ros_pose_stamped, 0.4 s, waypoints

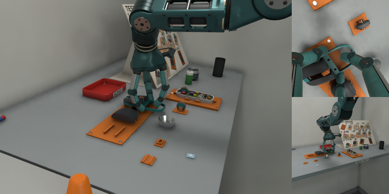R 394 -297 28, -18 15 -97, 14 98 13, 43, tips 0 -38 153, 8 4 153, -37 21 152. Base. Camera 633 317 307, -31 -87 -38, -95 30 8
pose: {position: {x: 0.3935, y: -0.2970, z: 0.0276}, orientation: {x: -0.063, y: -0.991, z: -0.070, w: 0.097}}
gripper: {position: 0.0426}
thumb: {thumb_x: 0.0000, thumb_y: -0.0378, thumb_z: 0.1534}
index: {index_x: 0.0076, index_y: 0.0044, index_z: 0.1533}
middle: {middle_x: -0.0366, middle_y: 0.0211, middle_z: 0.1520}
base: {forward: 0.0000, left: 0.0000, turn_left: 0.000}

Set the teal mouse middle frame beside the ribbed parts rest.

pose: {position: {x: 0.3936, y: -0.2970, z: 0.0282}, orientation: {x: -0.062, y: -0.990, z: -0.075, w: 0.102}}
gripper: {position: 0.0656}
thumb: {thumb_x: 0.0000, thumb_y: -0.0595, thumb_z: 0.1515}
index: {index_x: 0.0072, index_y: 0.0047, index_z: 0.1534}
middle: {middle_x: -0.0479, middle_y: 0.0282, middle_z: 0.1521}
base: {forward: 0.0000, left: 0.0000, turn_left: 0.001}
